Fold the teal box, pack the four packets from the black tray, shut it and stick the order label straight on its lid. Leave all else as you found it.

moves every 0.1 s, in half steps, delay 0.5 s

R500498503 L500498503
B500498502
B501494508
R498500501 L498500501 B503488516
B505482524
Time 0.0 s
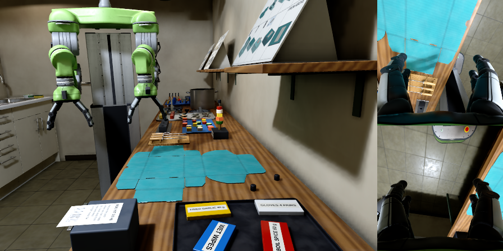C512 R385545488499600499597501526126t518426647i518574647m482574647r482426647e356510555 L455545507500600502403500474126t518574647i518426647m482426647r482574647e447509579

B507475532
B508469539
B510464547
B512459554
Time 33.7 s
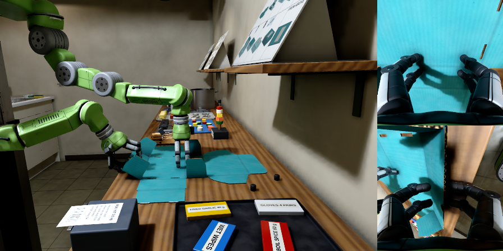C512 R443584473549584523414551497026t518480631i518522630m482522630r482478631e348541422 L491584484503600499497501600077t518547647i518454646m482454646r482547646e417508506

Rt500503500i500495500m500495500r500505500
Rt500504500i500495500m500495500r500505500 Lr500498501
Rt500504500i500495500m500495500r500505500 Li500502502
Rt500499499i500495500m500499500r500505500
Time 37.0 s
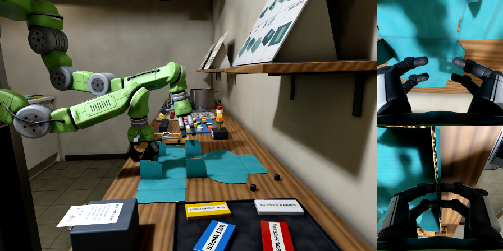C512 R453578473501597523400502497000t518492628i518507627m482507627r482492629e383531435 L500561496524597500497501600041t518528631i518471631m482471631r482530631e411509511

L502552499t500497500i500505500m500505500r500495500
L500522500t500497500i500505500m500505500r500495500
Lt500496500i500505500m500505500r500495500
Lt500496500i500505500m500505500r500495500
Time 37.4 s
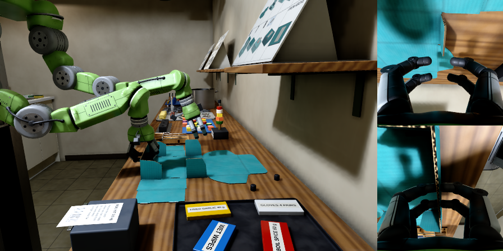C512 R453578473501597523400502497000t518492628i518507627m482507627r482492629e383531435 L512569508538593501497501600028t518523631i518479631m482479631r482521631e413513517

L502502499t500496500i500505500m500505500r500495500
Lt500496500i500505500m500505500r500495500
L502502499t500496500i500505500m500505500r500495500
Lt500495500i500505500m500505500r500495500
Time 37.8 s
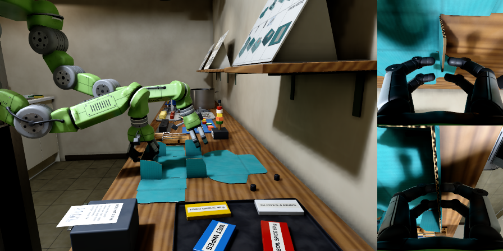C512 R453578473501597523400502497000t518492628i518507627m482507627r482492629e383531435 L512576508539592501497501600019t518520631i518484631m482484631r482516631e412516517

Lt500495500i500505500m500505500r500495500
Lt500495500m500504500
Lt500500499i500501499m500501499r500499499
Lt500495496i500509494m500509494r500491494
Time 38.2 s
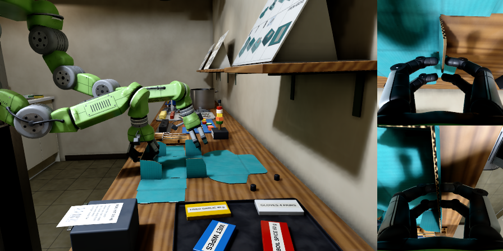C512 R453578473501597523400502497000t518492628i518507627m482507627r482492629e383531435 L512576508539592501497501600008t518515631i518490631m482490631r482510631e412516517

Lt500490492i500517487m500517487r500483487
Lt500486490i500521483m500522483r500478483
hold
Lt500486491i500522483m500522483r500478483
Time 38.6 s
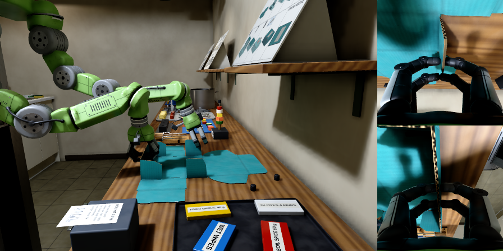C512 R453578473501597523400502497000t518492628i518507627m482507627r482492629e383531435 L512576508539592501497501600000t518510631i518494632m482493632r482506632e412516517

hold
hold
L490488503
L477478503500500497500
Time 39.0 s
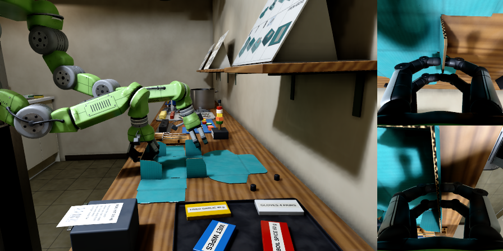C512 R453578473501597523400502497000t518492628i518507627m482507627r482492629e383531435 L512576507539592501497501600000t518509630i518495630m482494630r482505630e412516517

L464476503
L457478501500500497500
L452482497502500496500
L449488497502500496500
L449496497502502496500
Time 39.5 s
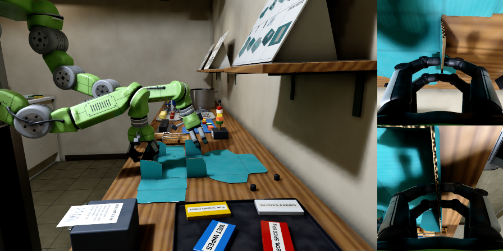C512 R453578473501597523400502497000t518492628i518507627m482507627r482492629e383531435 L511575508539592500496501600000t518508630i518494631m482494630r482505630e411516517

L450502499502502493500
L450510499501500492500
L449516500500500490500
L452522500501500489500
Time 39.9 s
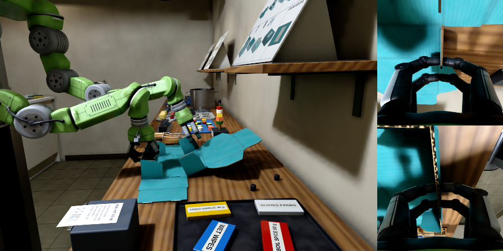C512 R453578473501597523400502496000t518492628i518507627m482508627r482492629e383531435 L502569508544590501496501600000t518508630i518494631m482494630r482505630e399522518

L454526501503500490500
L470522501
hold
hold
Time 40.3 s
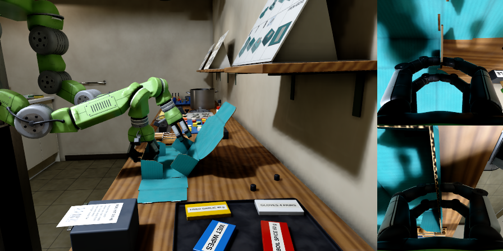C512 R453578473501597523400502497000t518492628i518507627m482507627r482492629e383531435 L494569508548587501496501600000t518508630i518494631m482494630r482505630e390527519

hold
L488516502499498521500t500490493i500519486m500519487r500481487e526494497
L480524503498494540500t500492495i500517489m500516490r500484490e552480494
L473528501500496551500t500493495i500514490m500513493r500487493e563470493
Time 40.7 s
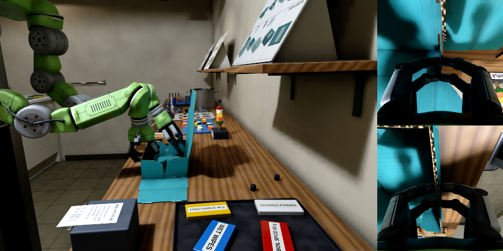C512 R453578473501597523400502497000t518492628i518507627m482507627r482492629e383531435 L486572507555584501497501600000t518508630i518494631m482494630r482505630e378532520

L466530499500498554500t500493495i500513490m500512495r500489495
L465530497498500552500t500494494i500511491m500511496r500490497
L458532498499500550500i500509493m500510497r500491497
L458532498497500541500t500494496m500509498r500491498
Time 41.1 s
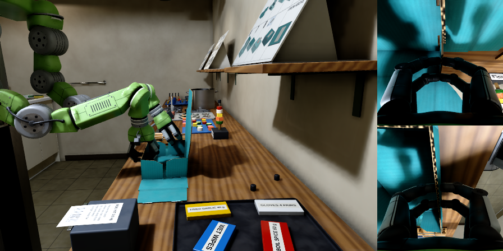C512 R453578473501597522400502496000t518492628i518507627m482508627r482492629e383531435 L485572507551586501496501600000t518508631i518494631m482495629r482505629e379531520

L460532498498500532500t500495497i500506496m500508498
L469530499498500527500i500506497m500508499r500491499
L474530500500500526500t500496498r500492499
Li500505497m500507499
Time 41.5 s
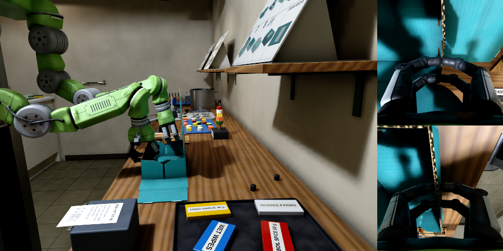C512 R453578473501597522400502496000t518492628i518507627m482508627r482492629e383531435 L481572507523597501494501600000t518509631i518496631m482494628r482505628e392524519

L487532500500502513500
hold
L490530500499500508500
hold
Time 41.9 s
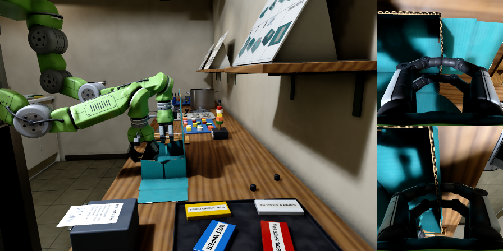C512 R453578473501597522400502496000t518492628i518507627m482508627r482492629e383531435 L474572507504600500494501600000t518509630i518497629m482495627r482505627e397519518

L494530499
hold
L494532499t500493496i500511493m500513494r500487495
L494534499t500488493i500518488m500520489r500480489
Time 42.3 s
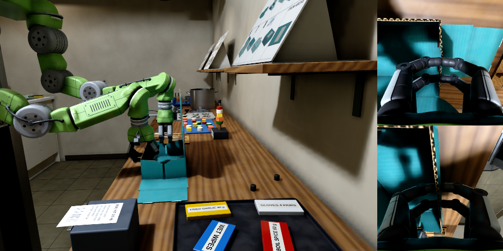C512 R453578473501597522400502496000t518492628i518507627m482508627r482492629e383531435 L473573507499600500494500600000t518508629i518497629m482494627r482505627e399517518

Lt500487492i500519486m500521487r500479488
L494534499
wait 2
R499520498498500504500t500507496i500486493m500486493r500515491 L494536499
R500514500498498504500t500502499i500495498m500495498r500505498
R502508499500496503500t500499500i500501500m500501500r500501500
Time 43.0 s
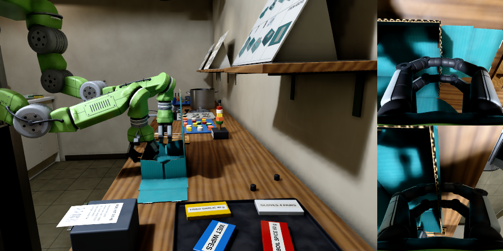C512 R453578473501597522400502496000t518492628i518507627m482508627r482492629e383531435 L473573507499600500494500600000t518507628i518497628m482494627r482505627e399517518

R503498498i500500499m500501500r500501500
R503456485498502501500t500499500i500501500r500499500
R505416468497508502500r500500499
R516418443497522505500t500497500i500504500m500504500r500497499
R527448425493538508500i500504501m500504501
R538476406490552510500t500491502i500510502m500509502r500491501
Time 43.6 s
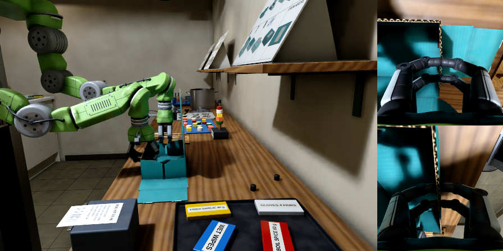C512 R453578473500597522400501494000t518491628i518507628m482507628r482492629e384531435 L473573507499600500494500600000t518507628i518497628m482494627r482505627e399517518

R537492396487562513500t500497501i500504502m500504502r500496501
R533496397487570516500t500493502i500508502m500508502r500492501
R529496402486574514500t500498501i500503501m500503501r500498501
R523504410484570515500t500493502i500508501m500508501r500493501
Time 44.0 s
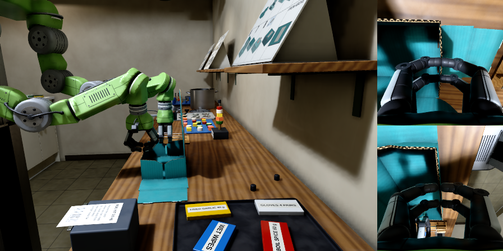C512 R454565466500598521400500501003t518490628i518508628m482509628r482491629e385525434 L473573507499600500494500600000t518507628i518497628m482494627r482505627e399517518

R518514417486564514500t500490500i500511500m500511500r500489500
R518534417490548510500t500488501i500512500m500512500r500488500
R519552415493532508500
R524570414495516504500
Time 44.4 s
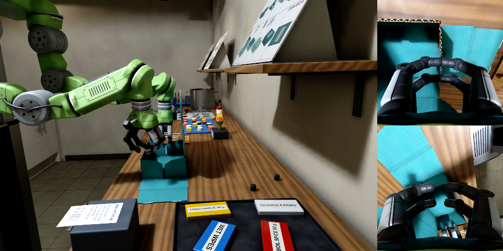C512 R461561446499599514410493543017t518483630i518516630m482516630r482484630e390520429 L473573507499600500494500600000t518507628i518497628m482494627r482505627e399517518

R523576420t500499500i500502500m500502500r500498500
R514552450t500500499
R506520482
hold
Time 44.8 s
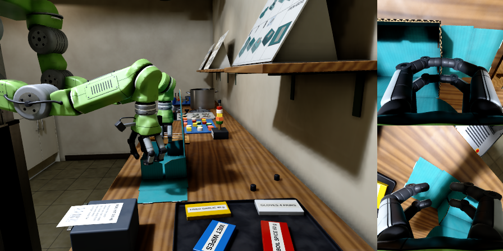C512 R465564428494600507439491578039t518472631i518527630m482527630r482473631e395516424 L473573507499600500494500600000t518507628i518497628m482494627r482505627e399517518

hold
hold
hold
R505502503
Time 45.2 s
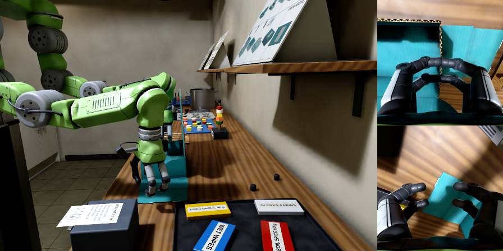C512 R469577412492599506445490583047t518468631i518531630m482531630r482469631e399520419 L473573507499600500494500600000t518507628i518497628m482494627r482505627e399517518

R508504504
R509504505
hold
hold
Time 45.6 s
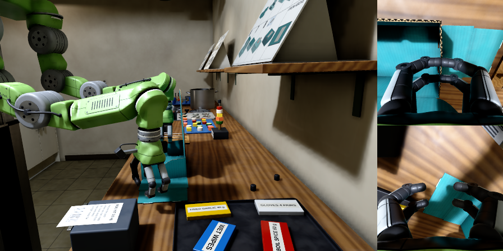C512 R469577412493600506445491583047t518468631i518531630m482531630r482469631e399521419 L473573507498600500494500600000t518507628i518497628m482494627r482505627e399517518

hold
R504532502
R507560502
R507558505
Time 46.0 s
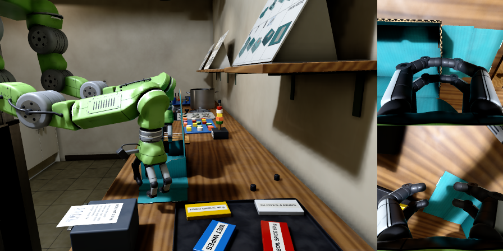C512 R470578413493600506444491583047t518468631i518531630m482531630r482469631e399520419 L473573507498600500494500600000t518507628i518497628m482494627r482505627e399517518

R505536509499500498500
R502518516
R501508520
R500506516
hold
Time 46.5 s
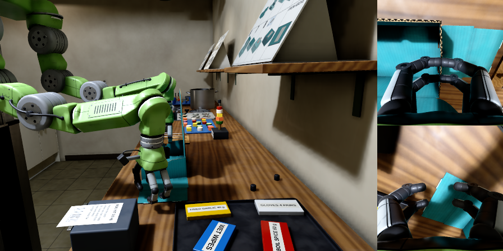C512 R470585413492600506445491583047t518468631i518531630m482531630r482469631e400523419 L473573507498600500494500600000t518507628i518497628m482494627r482505627e399517518

hold
R501498507498500501500
R502490509497500502500
R503480510494500502500
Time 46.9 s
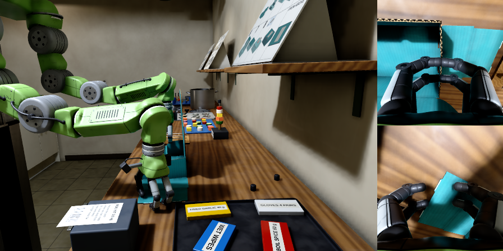C512 R471588415494600505445492583047t518468631i518531630m482531630r482469630e400524420 L473573507498600500494500600000t518507628i518497628m482494627r482505627e399517518

R504474512492498499500r500504500e500498510
R502470516490498500500e497500512
R502468519490498500500r500506498
R502466524487498500500r500508498
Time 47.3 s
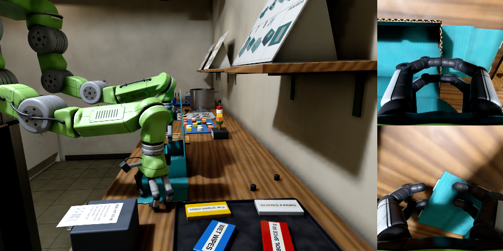C512 R470587416494600504445493583047t518468631i518531630m482531630r482466631e399524421 L473573507498600500494500600000t518507628i518497628m482494627r482505627e399517518

R501470530487498500500r500509497
R502472537487498500500r500510497
R503476539487498500500r500511496
R501480540488498502500r500512496
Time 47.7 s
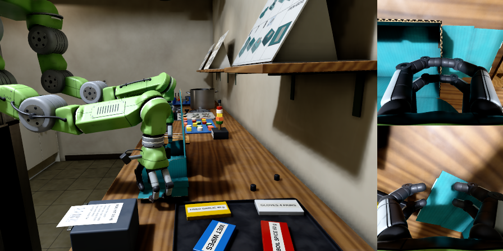C512 R470583417494600499445498584047t518468631i518531630m482531630r482464632e399523422 L473573507498600500494500600000t518507628i518497628m482494627r482505627e399517518

R500486541488498502500r500512497
R498492542488498502500r500512497
R497496535494500502500r500511498
R503488498519508505500r500510499
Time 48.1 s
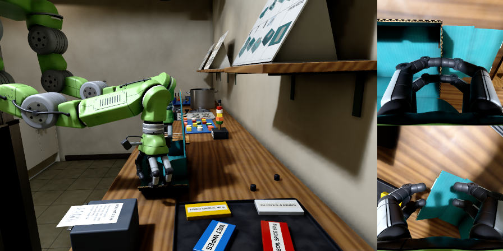C512 R470576421495599489445506584047t518468631i518531630m482531630r482463632e398522426 L473573506498600500494500600000t518507628i518497628m482494627r482505627e399517518

R512480457546520507500r500507501
R528482442561538505500r500496502
R536502449565552507500r500493502
R535532467563560509500r500493502
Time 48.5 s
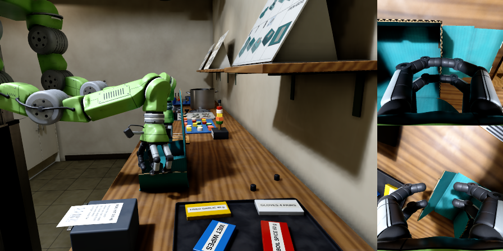C512 R470571427496598480446514583047t518468631i518531630m482531630r482468629e398520430 L473573507498600500494500600000t518507628i518497628m482494627r482505627e399517518

R528550480557558508500
R515540493537538504500
R507516499r500499500
hold
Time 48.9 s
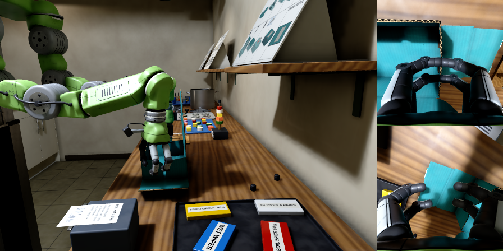C512 R473568423492599506458491590047t518468631i518531630m482532630r482476629e402515422 L473573507498600499494501600000t518507628i518497628m482494627r482505627e399517518

hold
hold
L491538502
R501502502
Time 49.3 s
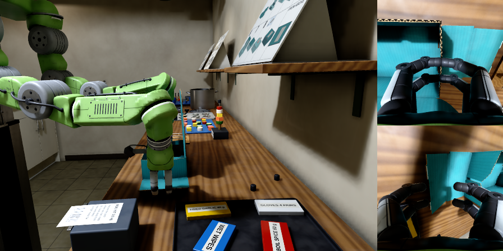C512 R479574418496589546493454589047t518468631i518531630m482531630r482469631e408513410 L473573507498600500494500600000t518507628i518497628m482494627r482505627e399517518

L491536502
R501502502
hold
hold
R503524508
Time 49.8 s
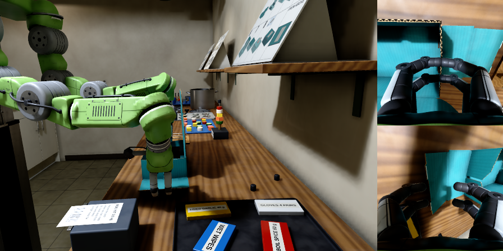C512 R479574418498589546494454588047t518468631i518531630m482532630r482469631e407514410 L473573507498600500494500600000t518507628i518497628m482494627r482505627e399517518

R506544513501500502500t500502500i500496499m500496499r500504499
R503540510506500501500i500498500m500498500r500502500
R502522503507502499500t500507499i500493500m500493500r500507500
R502512499507502499500t500511500i500489501m500489501r500511501
R503508500508500501500t500512499i500488500m500488500r500512500
R503504500506500501500t500509500i500495500m500495500r500505500
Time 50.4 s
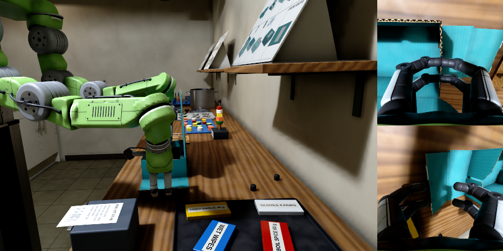C512 R479576419498589546494454589047t518468631i518531630m482532630r482469631e407514410 L473573507498600500494500600000t518507628i518497628m482494627r482505627e399517518

Rt500502500i500498500m500498500r500502500
Rt500495499i500496498m500496498r500504498
Rt500496500i500498500m500498500r500502500
Rt500503500i500495500m500495500r500505500
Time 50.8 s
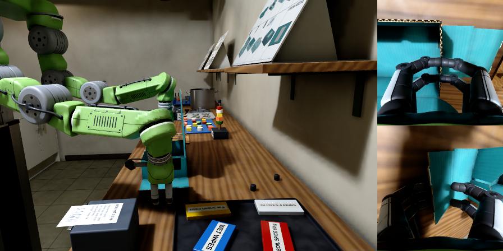C512 R479582420498586550495450586033t518475631i518525631m482525631r482475631e408516409 L473573507498600500494500600000t518507628i518497628m482494627r482505627e399517518

Rt500506501i500496501m500496501r500504501
Rt500506500i500495500m500496500r500505500
Rt500504500i500495500m500495500r500505500
Rt500504500i500495500m500495500r500505500
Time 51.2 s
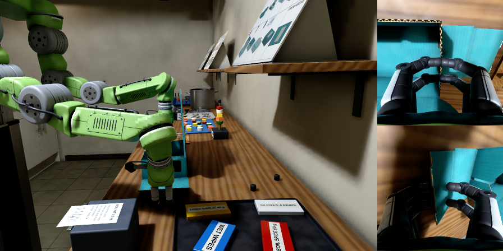C512 R479582419497585553495447585021t518481630i518518630m482518630r482482630e409515408 L473573507498600500494500600000t518507628i518497628m482494627r482505627e399517518

Rt500504500i500495500m500495500r500505500
Rt500504500i500501500m500500501r500500499
Rt500499500i500499500m500499500r500502499
Rt500502498i500495497m500495497r500506496
